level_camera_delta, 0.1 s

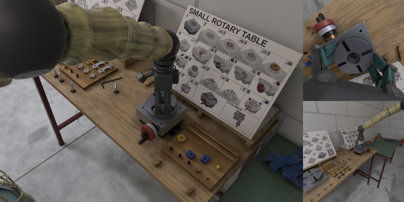R 37 681 667, 0 100 0, 0 0 100, 96. Base. Camera 1650, 0 71 70, 100 0 0

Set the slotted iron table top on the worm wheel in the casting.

R500499500500500500490 B500500500
